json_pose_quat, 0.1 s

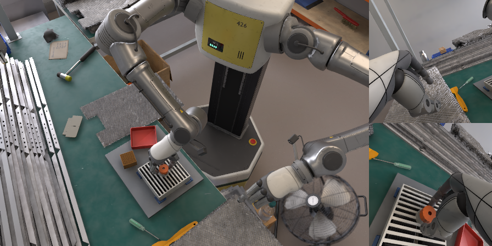R 591 15 74, 0 -1 -100, 81 -59 0, 23, tips 14 23 134, 16 78 136, 7 47 80, -11 44 71. L 598 305 219, 32 -41 -85, -82 33 -47, 22, tips 14 -24 134, 17 -78 136, 7 -47 80, -11 -43 71. Base. Camera 977 303 1026, -51 -28 -82, -51 86 2
{"right": {"position": [0.591, 0.015, 0.074], "rotation": [0.002, 0.891, 0.453, -0.002], "gripper": 0.023, "thumb": [0.014, 0.023, 0.134], "index": [0.016, 0.078, 0.136], "middle": [0.007, 0.047, 0.080], "ring": [-0.011, 0.044, 0.071]}, "left": {"position": [0.598, 0.305, 0.219], "rotation": [0.028, -0.514, 0.814, -0.271], "gripper": 0.022, "thumb": [0.014, -0.024, 0.134], "index": [0.017, -0.078, 0.136], "middle": [0.007, -0.047, 0.080], "ring": [-0.011, -0.043, 0.071]}, "base": [0.000, 0.000, 0.000]}

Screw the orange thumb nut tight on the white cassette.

{"right": {"position": [0.590, 0.014, 0.074], "rotation": [0.000, 0.869, 0.495, 0.000]}, "left": {"position": [0.598, 0.304, 0.219], "gripper": 0.023, "index": [0.017, -0.077, 0.136], "middle": [0.006, -0.047, 0.080]}}
